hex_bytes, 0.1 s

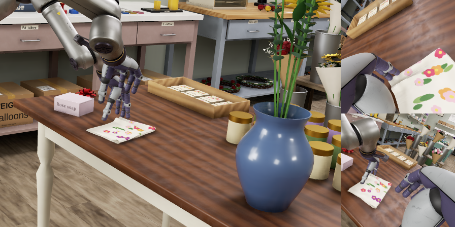R -117 418 1523, -14 95 28, 51 -17 84, 89, tips 16 -2 137, 27 104 138, 5 105 138, -17 105 134. L -129 585 1830, -7 99 -12, -48 -13 -87, 106, tips 16 13 136, 28 -115 137, 5 -115 138, -18 -116 134. Camera 626, 3 29 96, 100 -10 0

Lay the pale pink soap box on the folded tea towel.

80080080080080080027180080080080080080080080080080080080080281279A800800800014800800800800800800800800800800800800
